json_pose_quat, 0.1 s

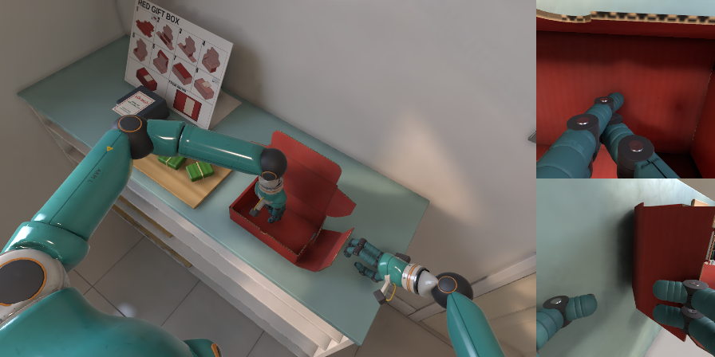R 545 -149 887, 6 79 -61, -7 62 78, 46, tips 0 -33 131, 12 30 130, -12 30 130. L 536 96 848, 4 -4 -100, 0 100 -4, 0, tips 0 -21 144, 12 -10 155, -12 -21 157. Base. Camera 158 -110 1645, 49 29 -82, 59 -80 7
{"right": {"position": [0.545, -0.149, 0.887], "rotation": [0.040, -0.018, 0.898, 0.437], "gripper": 0.046, "thumb": [0.000, -0.033, 0.131], "index": [0.012, 0.030, 0.130], "middle": [-0.012, 0.030, 0.130]}, "left": {"position": [0.536, 0.096, 0.848], "rotation": [0.019, 0.000, 1.000, -0.021], "gripper": 0.000, "thumb": [0.000, -0.021, 0.144], "index": [0.012, -0.010, 0.155], "middle": [-0.012, -0.021, 0.157]}, "base": [0.000, 0.000, 0.000]}

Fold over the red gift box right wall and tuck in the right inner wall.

{"right": {"position": [0.544, -0.126, 0.878], "rotation": [0.047, -0.021, 0.894, 0.444], "thumb": [0.000, -0.032, 0.130], "index": [0.012, 0.031, 0.131], "middle": [-0.012, 0.031, 0.131]}, "left": {"position": [0.536, 0.101, 0.836], "rotation": [0.021, 0.000, 1.000, -0.011], "thumb": [0.000, -0.037, 0.133], "index": [0.012, 0.024, 0.142], "middle": [-0.012, -0.015, 0.157]}}
